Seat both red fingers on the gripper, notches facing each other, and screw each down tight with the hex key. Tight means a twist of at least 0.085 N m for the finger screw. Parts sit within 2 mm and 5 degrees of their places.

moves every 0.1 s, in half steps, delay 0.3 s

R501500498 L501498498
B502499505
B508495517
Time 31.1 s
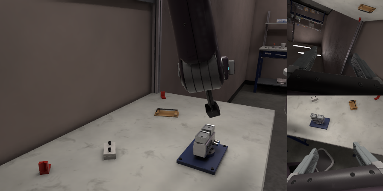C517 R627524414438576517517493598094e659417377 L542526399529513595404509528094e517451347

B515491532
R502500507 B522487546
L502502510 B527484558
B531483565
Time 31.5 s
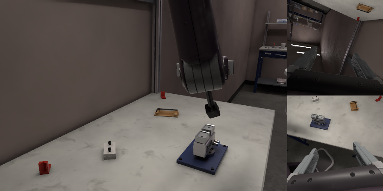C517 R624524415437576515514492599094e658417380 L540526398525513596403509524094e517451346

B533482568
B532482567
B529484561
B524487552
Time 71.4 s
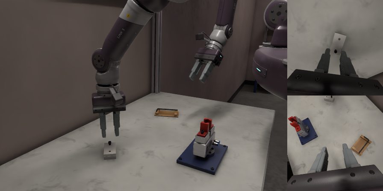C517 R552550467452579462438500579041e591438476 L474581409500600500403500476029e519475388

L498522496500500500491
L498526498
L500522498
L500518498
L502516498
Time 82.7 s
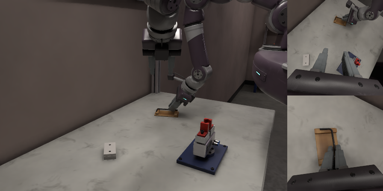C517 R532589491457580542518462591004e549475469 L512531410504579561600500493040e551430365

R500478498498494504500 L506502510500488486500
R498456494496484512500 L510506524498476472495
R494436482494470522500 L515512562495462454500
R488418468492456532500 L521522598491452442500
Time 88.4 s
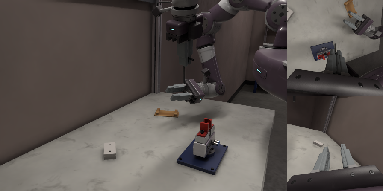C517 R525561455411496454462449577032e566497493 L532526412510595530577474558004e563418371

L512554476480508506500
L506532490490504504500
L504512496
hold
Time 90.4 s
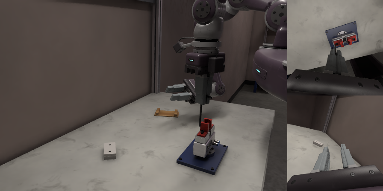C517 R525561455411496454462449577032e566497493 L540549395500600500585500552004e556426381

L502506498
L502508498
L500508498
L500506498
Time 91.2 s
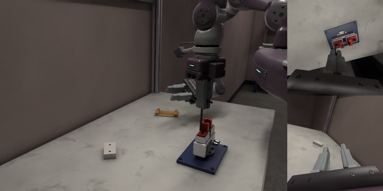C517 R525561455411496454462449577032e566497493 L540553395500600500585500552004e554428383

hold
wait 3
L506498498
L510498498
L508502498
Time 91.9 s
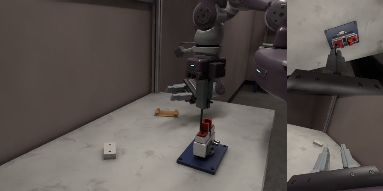C517 R525561455411496454462449577032e566497493 L540553395500600500585500552004e554428383

L504506498500508500500
L498504502500548500500
L496504504500592500500
L498504504502610500500
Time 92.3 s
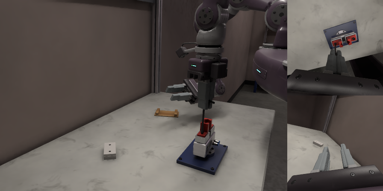C517 R525561455411496454462449577032e566497493 L541553395500600500586500552004e554428383

L498504504504614500500
L500504504504614500500
L500504502504612500500
L502504502504614498500
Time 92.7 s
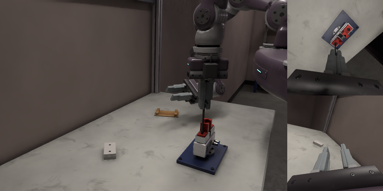C517 R525561455411496454462449577032e566497493 L541553395500600499599500487004e554428384

L502504502502614498500
L502504500502612500500
L502504500502612500500
L502504500502614498500
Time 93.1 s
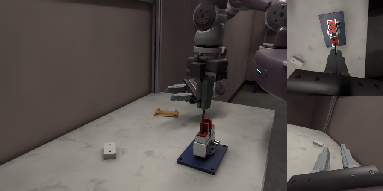C517 R525561455411496454462449577032e566497493 L540553395500600500554500416004e554428384

L502504498502614498500
L502504498502614500500
L502504498500614500500
L502504498500614500500
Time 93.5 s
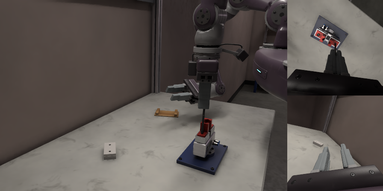C517 R525561455411496454462449577032e566497493 L540553396500600500471500404004e554428384

L502504498502612500500
L502504496502612500500
L500500496500614500500
L500500498500612500500
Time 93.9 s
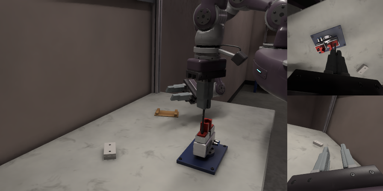C517 R525561455411496454462449577032e566497493 L541553396500600500408500460004e554428384

L500500498500612500500
L500500496502614502500
L500500496502614502500
L498500498502612502500
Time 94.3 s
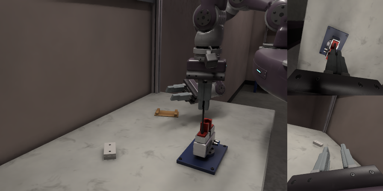C517 R525561455411496454462449577032e566497493 L541554396501600500406501534004e554429384

L498500498502612502500
L498500498502612502500
L498500498502604502500
L498500498502566502500
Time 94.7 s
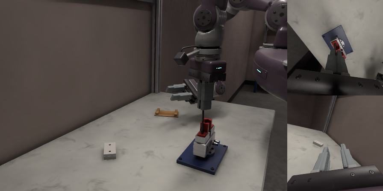C517 R525561455411496454462449577032e566497493 L541554395501600500475500597004e554429384

hold
hold
hold
L498492500
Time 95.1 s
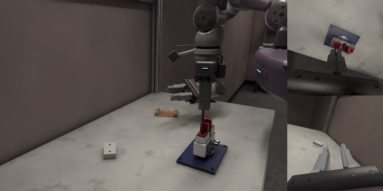C517 R525561455411496454462449577032e566497493 L541554395501600500535500594004e554429384

L498486500500492502500
L498486500500452504500
L502494498500408502500
L502496498500390500500
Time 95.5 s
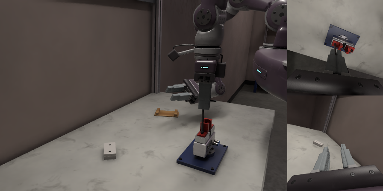C517 R525561455411496454462449577032e566497493 L541553395501600500535500594004e554429384

L502498498500386500500
L502500498498386500500
L502500498498388500500
L502498498498388500500
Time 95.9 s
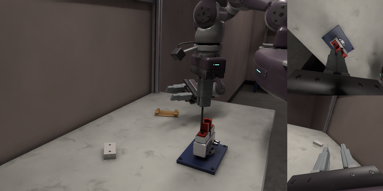C517 R525561455411496454462449577032e566497493 L541552396500600500478500598004e556427382

L502498498500386500500
L502498498500386502500
L502498498498388500500
L502500498500388500500
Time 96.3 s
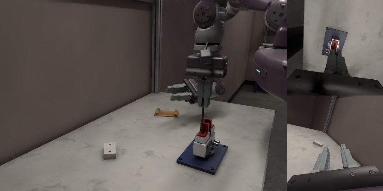C517 R525561455411496454462449577032e566497493 L541552395500600500407500536004e555427383

L502500498500386500500
L502498498500386500500
L502498498500386500500
L502500498498386500500
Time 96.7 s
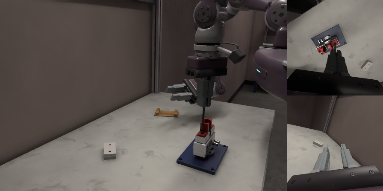C517 R525561455411496454462449577032e566497493 L541552396500600500407500462004e555427383

L502500498498386500500
L500498498500386502500
L500498498500386502500
L502498498500388500500
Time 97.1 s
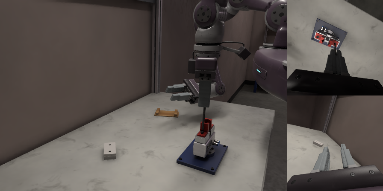C517 R525561455411496454462449577032e566497493 L541552395500600500480500402004e555427383

L502498500500388500500
L502498500500386502500
L502500498500386502500
L502500498500388500500
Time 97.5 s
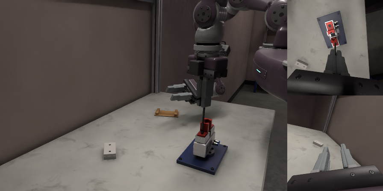C517 R525561455411496454462449577032e566497493 L541552395500600500562500422004e555427383

L502500498500386500500
L500500498498386500500
L500502498498394500500
L502500498500434502500
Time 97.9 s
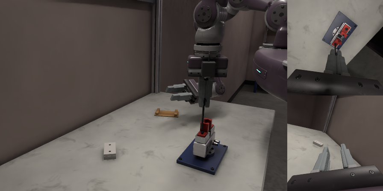C517 R525561455411496454462449577032e566497493 L541552395500600500599500486004e555427383

hold
L502498498500498500500
hold
L502500498500500500500
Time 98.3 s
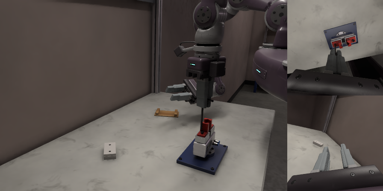C517 R525561455411496454462449577032e566497493 L540552396500600500583500555004e554427384

hold
L502498498
hold
L502500496e502502496
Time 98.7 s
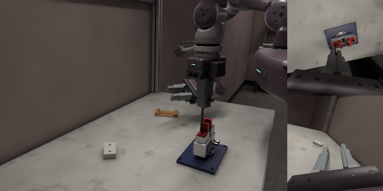C517 R525561455411496454462449577032e566497493 L541552395500600500583500556004e554427384

L504502494e502504496
L504504494e498504500
L502506496500508500500e496506504
L500504500500548500500
L498502502500590500500
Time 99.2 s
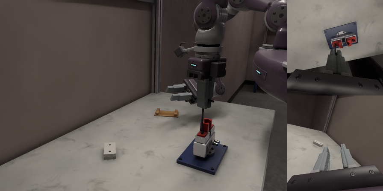C517 R525561455411496454462449577032e566497493 L541553395500600500583500556004e555428383

L498502502502610500500
L498502502504616500500
L500502502504616500500
L500502502502614500500
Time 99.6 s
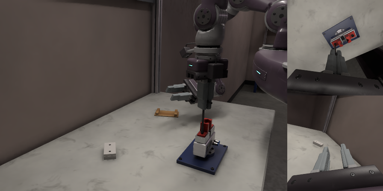C517 R525561455411496454462449577032e566497493 L541553395500600499597500524004e554428384

L500502502502616500500
L500502500502616500500
L502502500502614500500
L502500500502614500500
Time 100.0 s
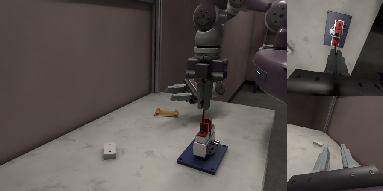C517 R525561455411496454462449577032e566497493 L541553395500600500587500450004e554429384

L502500500502614500500
L500500498502614498500
L500500498502614498500
L502500498500616500500
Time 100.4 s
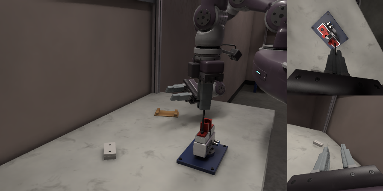C517 R525561455411496454462449577032e566497493 L541554395500600500506500400004e554429384

L502498498500616502500
L502498498502610500500
L500498498500582500500
L500500498500552500500
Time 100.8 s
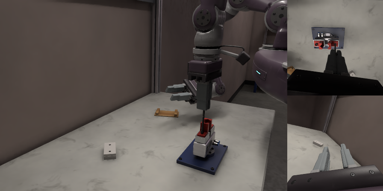C517 R525561455411496454462449577032e566497493 L541554395501600500427500432004e554429384

L500500498500540502500
L500498498502538502500
L500498498500538500500
L500500498500542500500
